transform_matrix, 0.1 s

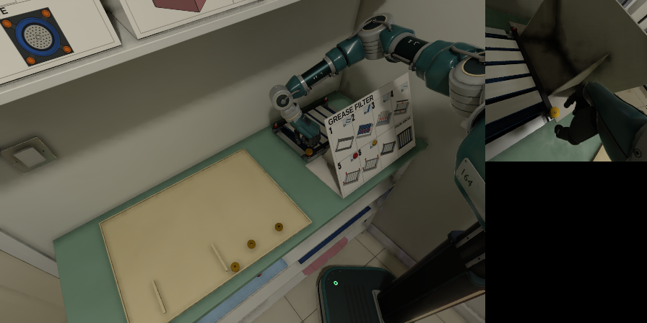R 319 -410 947, 0 0 -100, -95 32 0, 23, tips 16 20 124, 15 73 125, 6 43 74, -10 40 66, -21 39 60. Base. Camera 479 275 1649, 8 -65 -76, -100 -5 -7
matrix: -0.322 -0.947 0.003 0.319 -0.947 0.322 -0.001 -0.410 0.000 -0.003 -1.000 0.947; gripper: 0.023; thumb: 0.016 0.020 0.124; index: 0.015 0.073 0.125; middle: 0.006 0.043 0.074; ring: -0.010 0.040 0.066; little: -0.021 0.039 0.060
base: 0.000 0.000 0.000

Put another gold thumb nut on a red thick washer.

matrix: -0.310 -0.951 0.003 0.321 -0.951 0.310 0.000 -0.410 -0.001 -0.003 -1.000 0.947; thumb: 0.015 0.020 0.124; index: 0.016 0.074 0.125; ring: -0.010 0.040 0.065; little: -0.021 0.039 0.059
